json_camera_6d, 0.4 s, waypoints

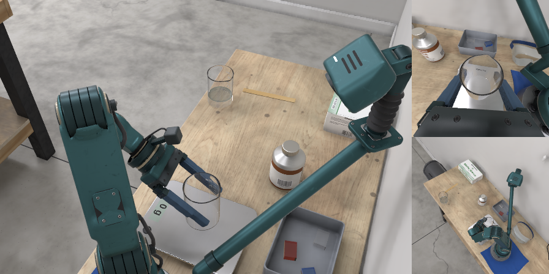R 6 128 804, 73 63 27, -34 68 -65, 68. Camera 773, -2 -69 -72
{"arm": {"position": [0.006, 0.128, 0.804], "rotation": [0.594, -0.383, -0.707, -0.337, 0.680, -0.651], "gripper": 0.068}}

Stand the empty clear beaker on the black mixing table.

{"arm": {"position": [0.027, 0.031, 0.872], "rotation": [0.627, -0.547, -0.555, 0.015, 0.721, -0.693], "gripper": 0.058}}
